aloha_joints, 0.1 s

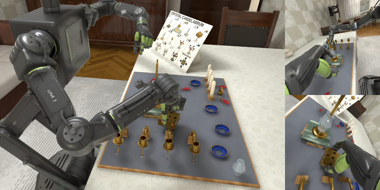R joints 52 40 -48 96 81 -74 -31, 489 -130 73, 0 1 -100, 30 95 1, 61, tips 15 9 125, 24 85 125, 7 85 125, -10 43 56, -22 42 51. L joints 68 86 -69 128 136 -45 -30, 324 173 208, -17 -50 -85, -54 77 -34, 32, tips 15 -15 124, 15 -79 126, 7 -44 74, -10 -41 66, -21 -39 60. Torso joints 353. Base. Camera 475 -827 616, -11 83 -54, 99 13 1
[1.194, 1.506, -1.208, 2.236, 2.370, -0.781, -0.522, 0.33, 0.015, -0.015, 0.124, 0.015, -0.079, 0.126, 0.007, -0.044, 0.074, -0.010, -0.041, 0.066, -0.021, -0.039, 0.060, 0.908, 0.700, -0.844, 1.684, 1.422, -1.286, -0.533, 0.64, 0.015, 0.009, 0.125, 0.024, 0.085, 0.125, 0.007, 0.085, 0.125, -0.010, 0.043, 0.056, -0.022, 0.042, 0.051, 0.353, 0.000, 0.000, 0.000]

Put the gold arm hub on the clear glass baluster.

[1.194, 1.507, -1.208, 2.237, 2.370, -0.781, -0.523, 0.33, 0.015, -0.015, 0.124, 0.015, -0.079, 0.126, 0.007, -0.044, 0.074, -0.010, -0.041, 0.065, -0.021, -0.039, 0.059, 0.942, 0.701, -0.833, 1.699, 1.438, -1.320, -0.506, 0.49, 0.018, 0.053, 0.112, 0.022, 0.062, 0.122, 0.006, 0.062, 0.119, -0.010, 0.043, 0.056, -0.022, 0.042, 0.051, 0.353, 0.000, 0.000, 0.000]
